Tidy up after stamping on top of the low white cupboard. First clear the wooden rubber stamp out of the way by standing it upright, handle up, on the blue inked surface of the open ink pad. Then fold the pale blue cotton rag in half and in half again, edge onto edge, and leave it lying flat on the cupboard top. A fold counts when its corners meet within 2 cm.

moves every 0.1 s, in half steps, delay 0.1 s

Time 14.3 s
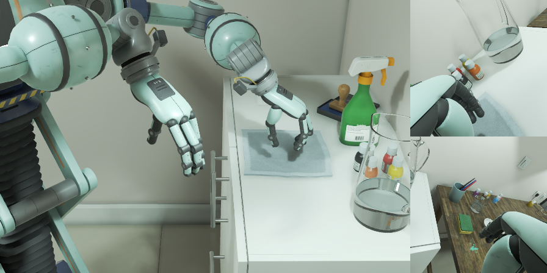C530 R488632470500600499571500429096t515488623i521606624m504606625r487607622e407579434 L547669538500600500402500520032t515477624i521429625m504430625r488429622e498627625

hold
hold
hold
hold
L501500508
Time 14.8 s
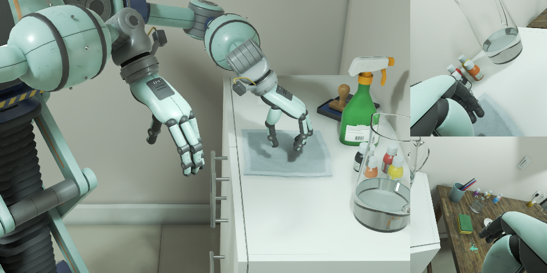C530 R488632470500600499571500429096t515488623i521606624m504606625r487607622e407579434 L547669538500600500402500520032t515477624i521429625m504430625r488429622e498628625

hold
L499498510
hold
hold
L498518506
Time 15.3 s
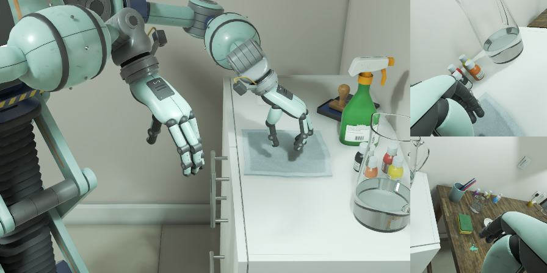C530 R488632470500600499571500429096t515488623i521606624m504606625r487607622e407579434 L547669538500600500402500520032t515477624i521429625m504430625r488429622e498627625

L498536506
L498540506
L499534504
L499528504
L498524506
